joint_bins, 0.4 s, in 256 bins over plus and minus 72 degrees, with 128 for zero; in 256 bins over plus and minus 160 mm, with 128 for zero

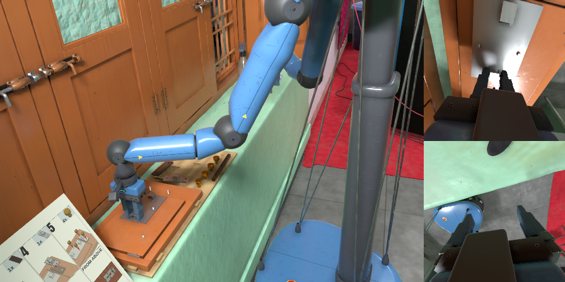R joints 42 9 103 0 -112 -41, 379 -481 133, 0 0 -100, 0 -100 0, 94. L joints 33 21 72 0 -93 -118, 484 478 54, 0 0 -100, -100 -9 0, 27. Torso joints 662. Base. Camera -230 1166 791, 45 -76 -47, -88 -47 -9

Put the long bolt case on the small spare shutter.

128 128 128 128 128 128 255 127 128 133 128 123 129 125 128 128 128 128
